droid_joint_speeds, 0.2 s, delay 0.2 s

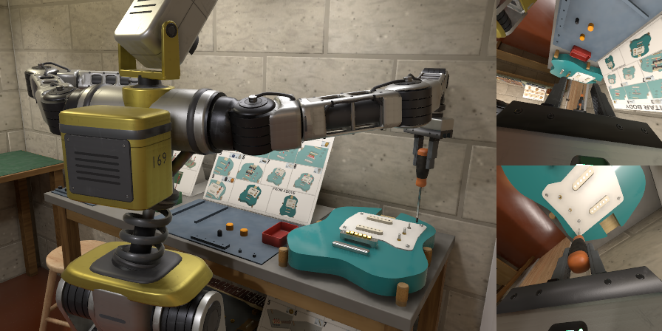R joints 107 65 -104 59 -85 96 -147, 471 -536 233, -1 0 -100, 64 77 -1, 29. L joints 105 57 -99 124 -58 48 -33, 359 59 265, 0 -71 -70, 100 0 0, 46. Torso joints 472. Base. Camera -687 -487 503, 90 34 -26, 36 -93 1

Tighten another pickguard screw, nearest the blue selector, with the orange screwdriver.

[-0.06, -0.10, 0.00, -0.24, 0.01, -0.03, -0.14, 1.00, 0.00, -0.01, 0.00, -0.01, 0.00, 0.00, 0.00, 0.58, 0.000, 0.000, 0.000, 0.00]
